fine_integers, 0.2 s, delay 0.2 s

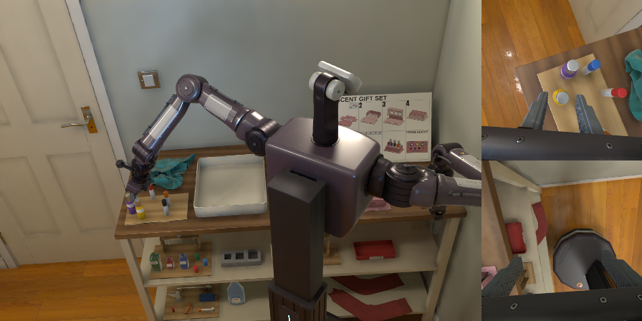R 359 -256 145, 0 0 -100, -81 -58 -1, 110. L -95 753 147, -4 43 -90, 98 19 5, 38. Base. Camera -945 -507 1440, 60 50 -63, 58 -81 -9
35886,-25606,14490,-27905,14334,-41,10985,-9481,75283,14741,-17622,-21720,-4514,3778,0,0,0

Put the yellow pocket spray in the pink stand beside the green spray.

35873,-25618,14487,-27899,14332,-40,10985,-9236,75854,14183,-17841,-23629,-2023,3778,-2,7,3
